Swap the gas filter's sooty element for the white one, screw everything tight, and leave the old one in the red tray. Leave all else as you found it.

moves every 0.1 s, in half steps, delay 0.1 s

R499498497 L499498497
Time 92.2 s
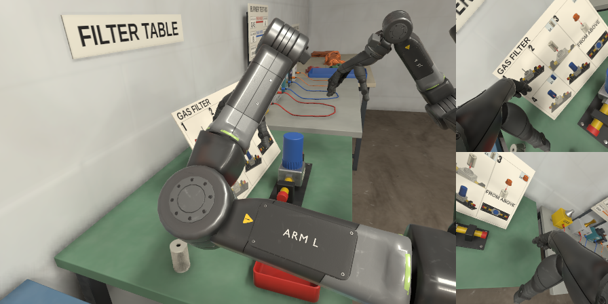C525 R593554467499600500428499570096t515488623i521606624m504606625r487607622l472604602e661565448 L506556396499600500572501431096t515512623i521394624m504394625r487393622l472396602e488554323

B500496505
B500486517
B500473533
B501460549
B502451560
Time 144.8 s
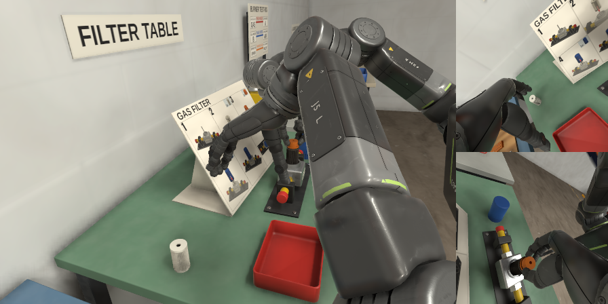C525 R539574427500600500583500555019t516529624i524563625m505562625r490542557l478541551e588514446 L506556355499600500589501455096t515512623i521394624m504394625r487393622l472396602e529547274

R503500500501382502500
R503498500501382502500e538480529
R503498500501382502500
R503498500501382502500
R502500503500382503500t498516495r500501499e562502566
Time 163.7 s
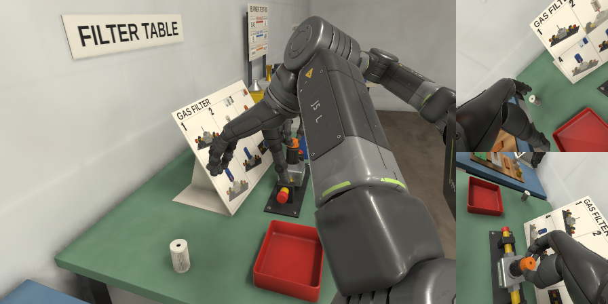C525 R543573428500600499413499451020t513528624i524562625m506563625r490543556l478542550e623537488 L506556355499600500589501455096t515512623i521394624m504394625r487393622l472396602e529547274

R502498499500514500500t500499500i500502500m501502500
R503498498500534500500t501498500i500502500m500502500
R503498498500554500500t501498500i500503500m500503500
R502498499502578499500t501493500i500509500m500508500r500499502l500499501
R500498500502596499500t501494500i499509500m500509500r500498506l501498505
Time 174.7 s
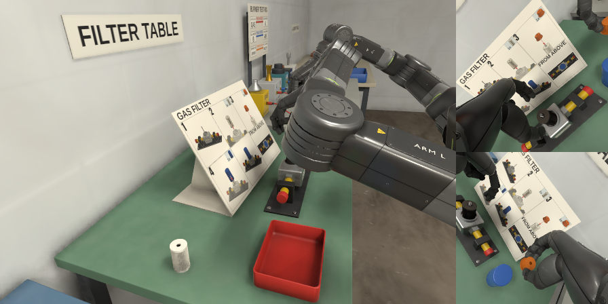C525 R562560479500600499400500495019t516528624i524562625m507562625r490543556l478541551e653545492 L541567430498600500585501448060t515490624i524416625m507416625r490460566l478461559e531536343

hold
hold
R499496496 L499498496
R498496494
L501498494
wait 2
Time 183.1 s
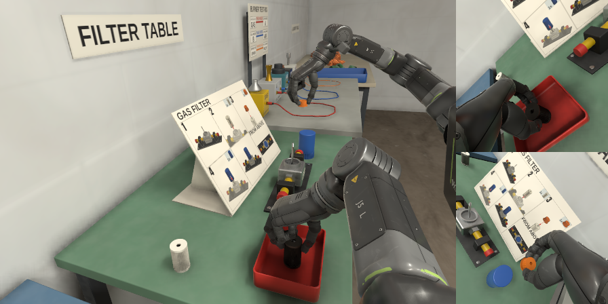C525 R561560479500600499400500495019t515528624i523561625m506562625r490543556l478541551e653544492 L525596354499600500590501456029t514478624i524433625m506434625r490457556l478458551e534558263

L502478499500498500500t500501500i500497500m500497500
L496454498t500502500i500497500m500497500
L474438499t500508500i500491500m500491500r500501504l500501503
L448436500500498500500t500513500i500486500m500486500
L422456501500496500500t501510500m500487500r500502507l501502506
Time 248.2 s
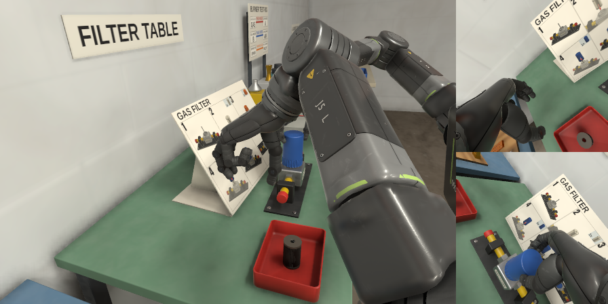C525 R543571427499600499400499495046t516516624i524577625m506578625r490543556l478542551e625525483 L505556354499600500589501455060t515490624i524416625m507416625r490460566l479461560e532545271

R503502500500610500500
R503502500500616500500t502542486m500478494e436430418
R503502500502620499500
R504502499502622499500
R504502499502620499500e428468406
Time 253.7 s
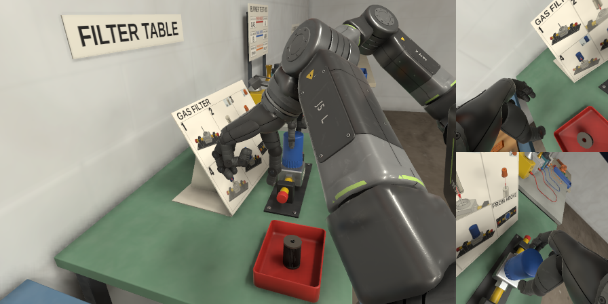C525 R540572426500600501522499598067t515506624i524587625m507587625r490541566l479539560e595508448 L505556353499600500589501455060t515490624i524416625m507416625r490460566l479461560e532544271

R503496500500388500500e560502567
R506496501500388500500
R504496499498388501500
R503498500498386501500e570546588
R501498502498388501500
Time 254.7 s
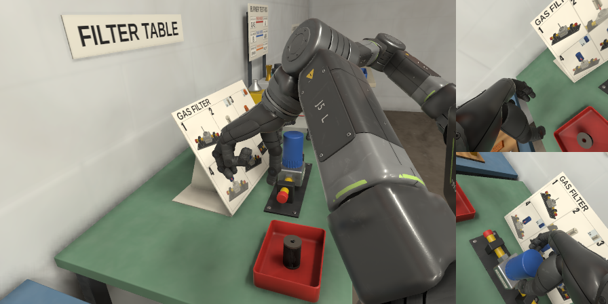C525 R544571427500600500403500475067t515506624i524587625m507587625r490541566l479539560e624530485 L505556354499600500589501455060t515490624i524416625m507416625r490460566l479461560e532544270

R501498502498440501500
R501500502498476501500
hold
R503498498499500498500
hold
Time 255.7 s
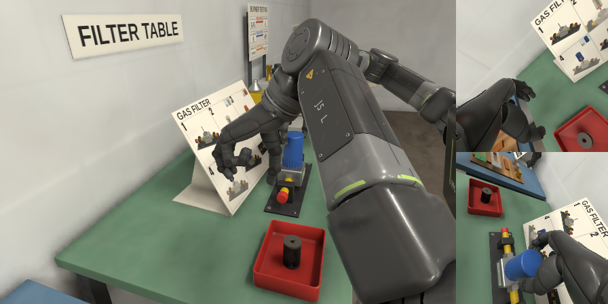C525 R543571428500600499413499450057t515511624i524583625m507583625r490541566l479539560e622538488 L505556354499600500589501455060t515490624i524416625m507416625r490460566l479461560e532545271

R503498500500504500500t500505500i500495500m500495500
R503498500500504500500i500495500m500495500
R503498500500506500500t500501500i500499500m500499500
R503498500500510500500t501516498i499492499m499493498r500500499l500500499
R503498500500522500500t503532493i499485498m499485496r500500497l500500497
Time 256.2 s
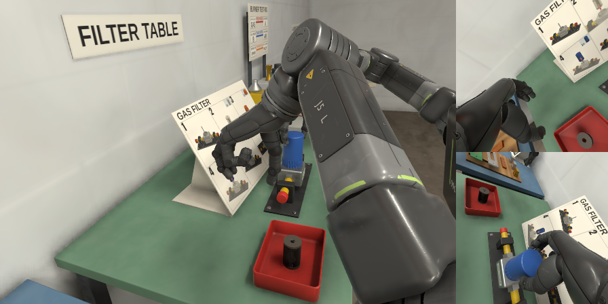C525 R543571428500600498411499454051t515514624i524579625m507580625r490541566l479539560e623537488 L505556354499600500589501455060t515490624i524416625m507416625r490460566l479461560e532545271

R502498499500538500500t504542487i498479496m499479494l501500497
R502498499500566500500t504540487r500500497
R500498500502588499500t504542486i497476495m499477493r500500497l501501497
R500498500502604499500
R500498500501612502500r500500497e446432445
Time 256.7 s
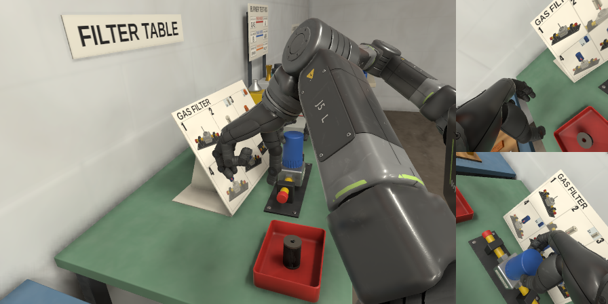C525 R543571426500600499400500504047t515517624i524578625m506578625r490540561l479540555e621531485 L505556354499600500589501455060t515490624i524416625m507416625r490460566l479461560e532545271

R503498500501616502500t504542485r500501497l500500498
R504498502500616500500
R504498502500616500500r500501497l500500498e427452419
R506498501502616499500e438442407
R506498501502614499500e454434395
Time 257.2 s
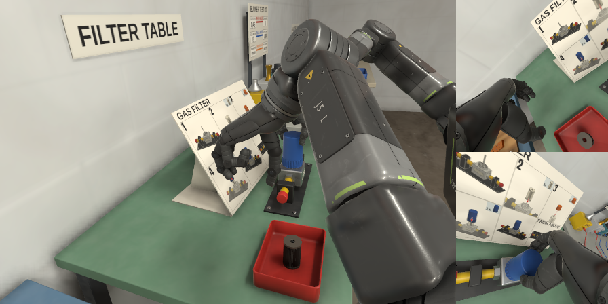C525 R541571425499600500459500591046t515517624i524578626m505578625r490541557l479540552e603513464 L505556353499600500589501455060t515490624i524416625m507416625r490460566l479461560e532544270

R507498503502614499500r499501499l500501499e460448399
R507498503500616500500e457474415
R506498501500614500500
R506498501500616500500
R506500501500614500500e460524472
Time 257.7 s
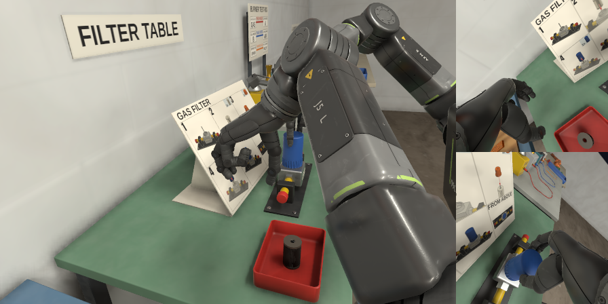C525 R539571426499600501547499588046t516516625i524577626m505578625r490542556l478541551e594507447 L505556354499600500589501455060t515490624i524416625m507416625r490460566l479461560e532544271

R507500500500614500500
R507500500497614500500t502543485i498478495m500480494r500501499l500501500
R506500501497614500500
R506500501497614500500e496534542
R506500501498616501500e509534560
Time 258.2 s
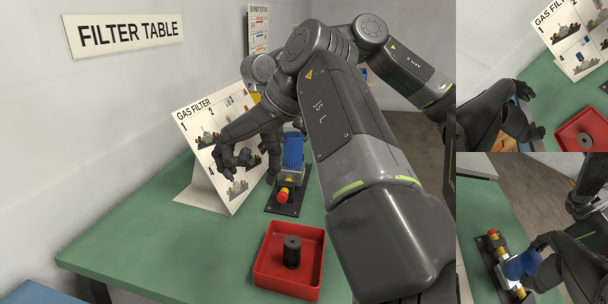C525 R539571429501600502600499499046t515515624i524576626m506577625r490543556l478542551e588514446 L505556354499600500589501455060t515490624i524416625m507416625r490460566l479461560e532544271

R504500499498616501500
R504500499498616501500e541510564
R503500498497616502500e556514578
R503500500497616502500e570520588
R503500500497616502500e580514581
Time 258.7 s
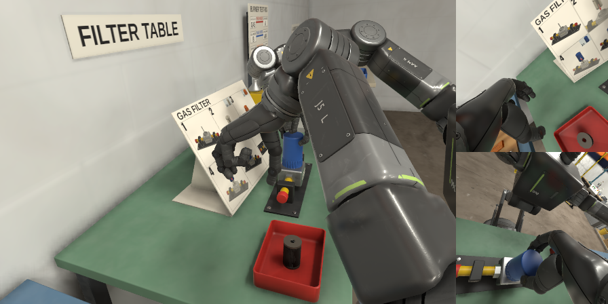C525 R541571430502600501560500420046t514515624i524576626m506577625r490543556l478542551e595517460 L505556354499600500589501455060t515490624i524416625m507416625r490460566l479461560e532544270

R503500500500616503500e592504570
R501502502500616503500e595504560
R501502502500616503500e591502548
R501500502498612504500
R501500502498578504500
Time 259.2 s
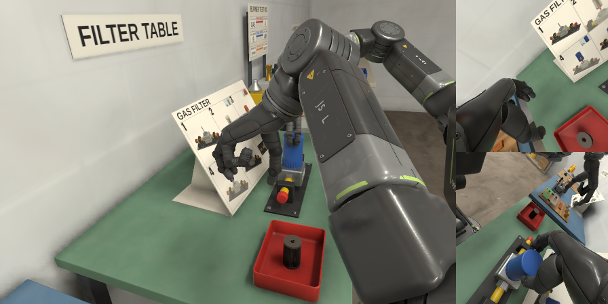C525 R543572429502600500465501406046t513516624i524576626m506578625r490543556l478542551e616518476 L505556353499600500589501455060t515490624i524416625m507416625r490460566l479461560e532545270

R501500502501538504500
hold
Rt507543485i497478494m500478493
hold
Rt504527494i498487498m500487497
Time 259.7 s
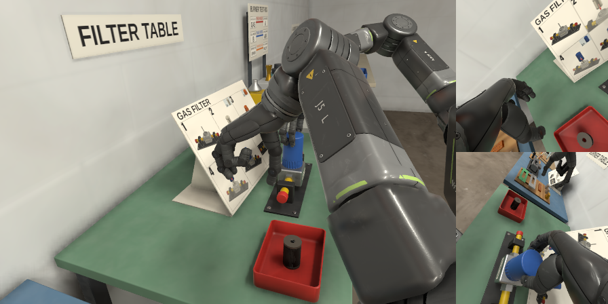C525 R543572429501600499442500418046t513516624i525576626m506578625r490543556l478542551e624514476 L505556354499600500589501455060t515490624i524416625m507416625r490460566l479461560e532544271

R501500502500498500500t500505500i500498500m500498500e496512508
R501500502500496500500t499499500i500501500m499501500e494518512
R501500502498492501500t499499500i500501500m500501500e492522513
R501500502500482503500t499499500i500501500m500502500e488522511
R501500502501460502500t499498500i500502500m500502500
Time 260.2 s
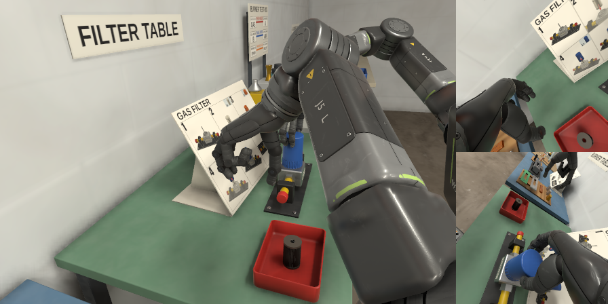C525 R543572429501600499445499416051t514513625i525579626m506580626r490543556l478542551e624516478 L505556354499600500589501455060t515490624i524416625m507416625r490460566l479461560e532544271

R503498500500436500500t500493499i499506500m500507500r500498502l500499502
R502498499500412500500t501491499i499511499m500511499r500499504
R502498499500396500500t501494500m500508500r501497505l501498505
R500498497500388500500t501498500i500503500m500503500r500499506l501499503
R502498496500388500500i500498500m500498500r500500504e404514445
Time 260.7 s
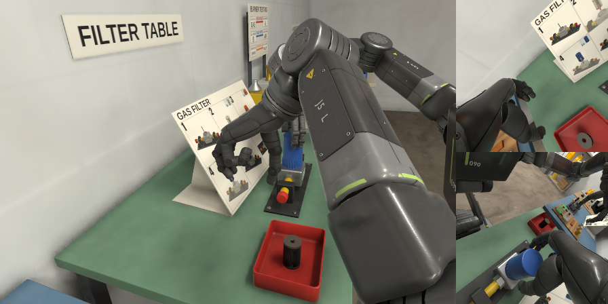C525 R542572430501600499511499401070t514505624i524590625m506590625r490540560l478540555e610525477 L505556354499600500589501455060t515490624i524416625m507416625r490460566l479461560e532544271

R502498496500386500500m500497500r500500504l501499503
R503496498502388499500r500500502e423504434
R504498499502396499500r500500502
R504498499503402500500l500500502e454474432
R503500500503402500500r500500501e475432410
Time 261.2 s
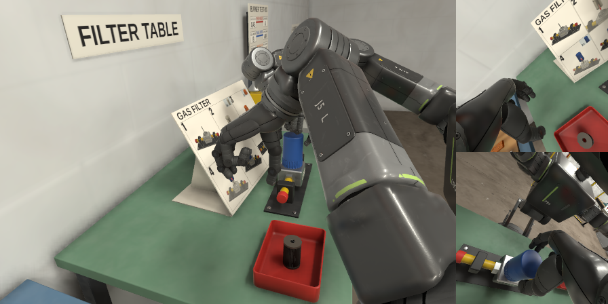C525 R540572429501600500588499452067t515506624i524587625m506588625r490540565l479539558e590528463 L505556354499600500589501455060t515490624i524416625m507416625r490460566l479461560e532544270

R503496500503400500500e489412399
R504494499500396500500e498432418
R503496500500392500500e502460452
R502500503500388500500
R500498503500386500500
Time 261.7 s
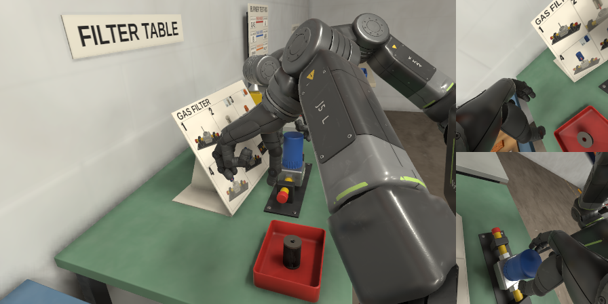C525 R539572427500600501592499540067t515506624i524587625m506588625r490540566l479539560e588512444 L505556353499600500589501455060t515490624i524416625m507416625r490460566l479461560e532544270

R501498502500388500500e527480510
R503498500501388502500
R504498499501386502500
R504496499500386500500e549488548
R503496500500388500500
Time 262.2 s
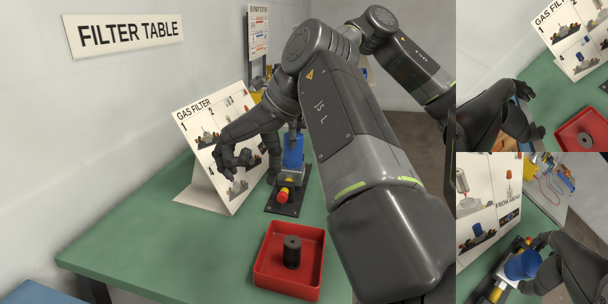C525 R540572425499600501516499599067t515506624i524587625m506588625r490540566l479539560e595508449 L505556353499600500589501455060t515490624i524416625m507416625r490460566l479461560e532545271

R503498500500388500500
R503500500500388500500e563522578
R504500502500388500500
R503498500498386501500
R503498500498388501500e567562583
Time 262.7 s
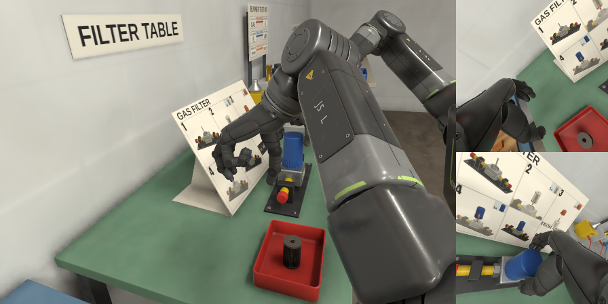C525 R542572425499600500420499560067t515506624i524587625m506588625r490540566l479539560e614514471 L505556354499600500589501455060t515490624i524416625m507416625r490460566l479461560e532545271

R503498500500390500500
R503498500500392500500
R501500502497394500500
R500500503497398500500e511580539
R501500502497414500500e492582530
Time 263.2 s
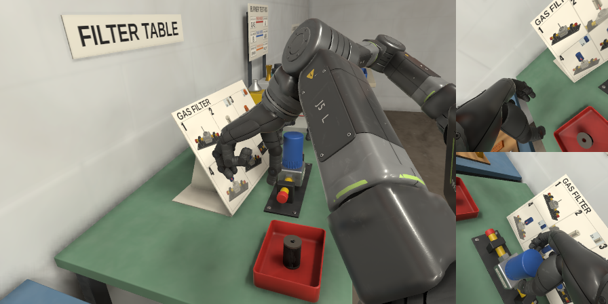C525 R544572427500600500405500470067t515506624i524587625m506588625r490540566l479539560e624532486 L505556354499600500589501455060t515490624i524416625m507416625r490460566l479461560e532545270

R501500502497452500500
R503498500
hold
hold
R500498500t500503500i500497500m500498500
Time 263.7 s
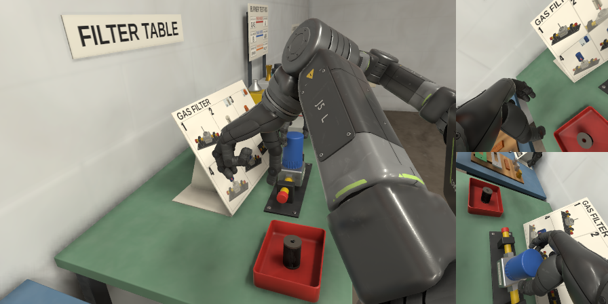C525 R544572428500600499413499450067t515506624i524587625m506588625r490540566l479539560e623538488 L505556354499600500589501455060t515490624i524416625m507416625r490460566l479461560e532544270

Rt500506500i500494500m500495500
R500498500500502500500
Rt500506500i500495500m500495500
R502498499500502500500t500505500i500495500m500495500
R502498499500504500500t500505500i500495500m500495500
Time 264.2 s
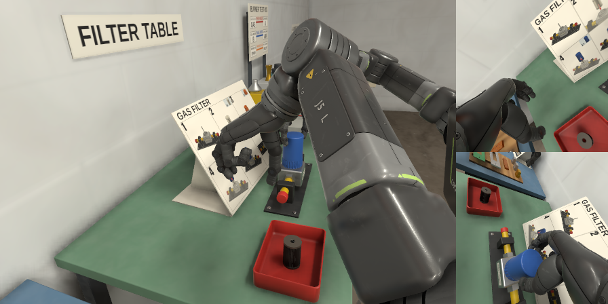C525 R543572428500600499413499451054t515512624i524581625m506582625r490540566l479539560e622538488 L505556354499600500589501455060t515490624i524416625m507416625r490460566l479461560e532544270

R502498499500506500500t500499500i500495500m500495500
R502496499500510500500t500501500i499500500m500499500
R503496500500522500500t502517498i499493499m500493498r500500499l500500499
R503498500500540500500t503534493i498486498m500486496r500500497l500500497
R503498500500566500500t504543486i498479495m500480493l501500497
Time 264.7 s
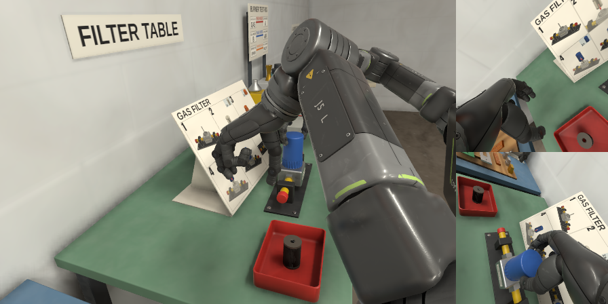C525 R543572428500600498407500462049t515515624i524578625m506578625r490540565l479539559e622537487 L505556354499600500589501455060t515490624i524416625m507416625r490460566l479461560e532544270

R500498500502588499500t504541487r500500497
R500500500503604500500t504542486i498477495m499477493r500500497l501501498e464436460
R500500500501612502500l501501498
R501500502500614500500m499478493r500500497l500500498
R503500500500616500500r500500497l500500498e428440424
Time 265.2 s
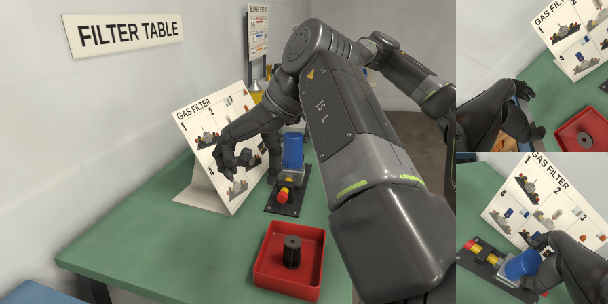C525 R542572426499600499414500551046t514516624i525577625m506578625r490540561l479540555e613522477 L505556353499600500589501455060t515490624i524416625m507416625r490460566l479461560e532544271

R503500500500618500500
R503500500502614499500t505542485r500501497l500501498e436446408
R503500500502616499500e450436393
R504500499502616499500e457446395
R504500499501614502500t506542485r499501499l500501499e456476418
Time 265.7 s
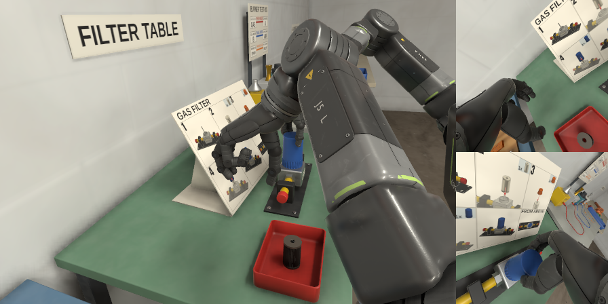C525 R540572425499600501488499599046t514516624i525577625m506578625r490541557l479541552e601510458 L505556354499600500589501455060t515490624i524416625m507416625r490460566l479461560e532544271

R503500500500614500500
R504500502500614500500
R503500500500614500500r500502499e463522472
R504500499500614500500
R504500499500612500500
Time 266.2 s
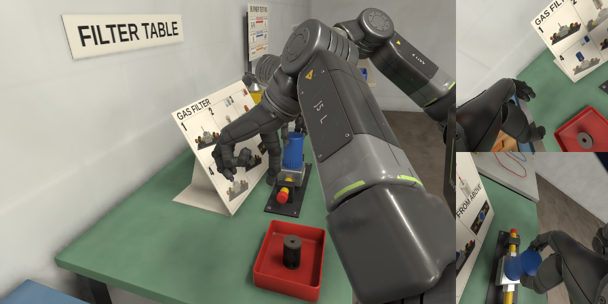C525 R539572427500600501578499563046t516516624i525577625m506578625r490543556l478541551e590510444 L505556354499600500589501455060t515490624i524416625m507416625r490460566l479461560e532544271

R504500499498614501500
R504502499498614501500e497532541
R506500501500616500500e507534559
R504500502500614500500
R504500502498614501500
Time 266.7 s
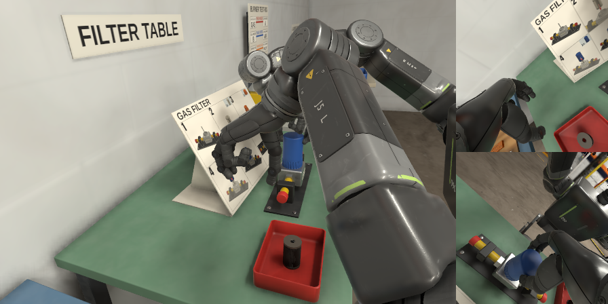C525 R539572429501600501595499468046t516516624i525577625m506577625r490543556l478541551e588516450 L505556354499600500589501455060t515490624i524416625m507416625r490460566l479461560e532544270

R504500499498614501500t503543485e559510576
R503500500498616501500e566520586
R503502500498614501500e580516581
R503502500500614503500e588504568
R503502500501616502500e594496556
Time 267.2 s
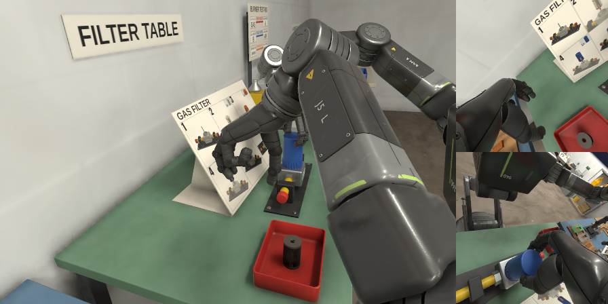C525 R541572430502600500524499403046t515516624i525576625m506577625r490543556l478541551e603518468 L505556354499600500589501455060t515490624i524416625m507416625r490460566l479461560e532545270

R503502500501614502500e593498547
R501502502500612503500
R501502502500578503500
R503502500500536503500
hold
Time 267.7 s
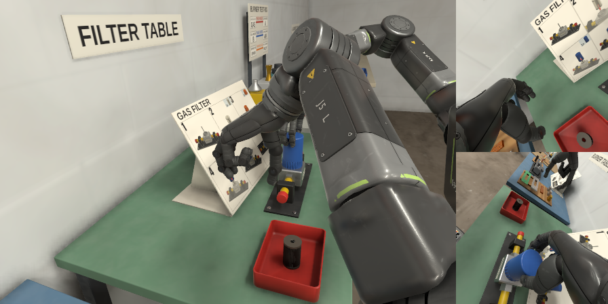C525 R543572429501600498443499418046t514516624i525576625m506577625r490543556l478541551e623515476 L505556354499600500589501455060t515490624i524416625m507416625r490460566l479461560e532544270

hold
hold
Rt503527494i498487498m500487497e497510507
R503502500503496500500t500505500i500498500m500498500
R503502500501492502500t500499500i500501500m500501500e493518510
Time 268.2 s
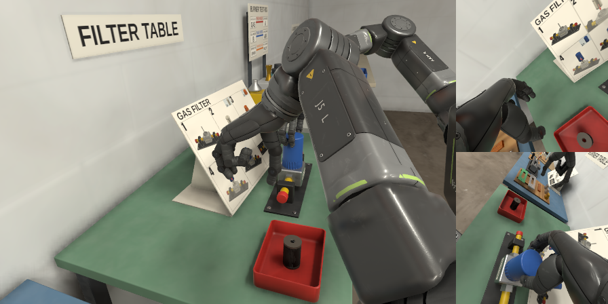C525 R543572429501600498442499419047t514515624i525577625m506578625r490543556l478541551e624514476 L505556354499600500589501455060t515490624i524416625m507416625r490460566l479461560e532544271

R501502502501484502500t500499500i500501500m500501500e488522511
R501500502501466502500t500499500i500502500m500502500
R503498500501444502500t500498500i500502500m500502500
R502498499501418502500t500493500i500507500m500507500r500498502l500499502
R502498499501398502500t500491500i499512500m500510500r500497504l501497503
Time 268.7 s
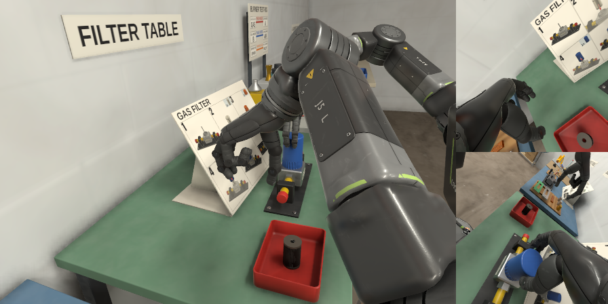C525 R543572430501600499468499405054t515512624i525581625m506581625r490543556l478541551e619520478 L505556354499600500589501455060t515490624i524416625m507416625r490460566l479461560e532544271

R502498499500388500500t500494500i499509500r500498507l501498505
R502498499500386500500t500498500i499502500m500503500e406520451
R502498499500384500500t500501500m500498500r500500503
R503496498500386500500r500500502l500500502e418504433
R503498498502394499500i500499500r500500502
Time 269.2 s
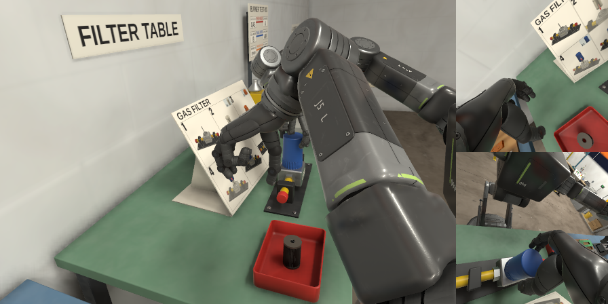C525 R540572430501600499560499420068t515506624i524588626m506588626r490541563l479539557e598527470 L505556354499600500589501455060t515490624i524416625m507416625r490460566l479461560e532544270

R503498498503402500500r500500502l500500502e447488437
R502500499503402500500r500500502l500500502e467446416
R503496500503400500500e485416400
R503494500503396500500e496424409
R504496502501392502500e504452443
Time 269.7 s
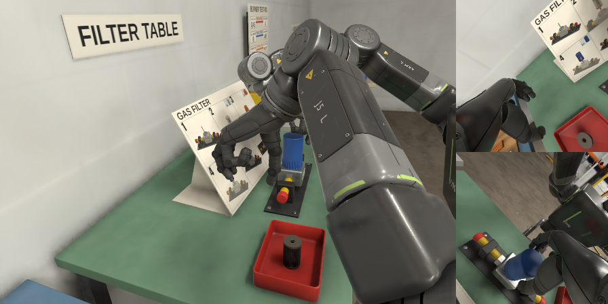C525 R539572428501600501600499496067t515506624i524588626m506587626r490541566l478539559e587519451 L505556354499600500589501455060t515490624i524416625m507416625r490460566l479461560e532544270

R502500503500388500500
R502500506500386500500
R502498503500388500500e525478507
R503498500500388500500
R503498498500388500500
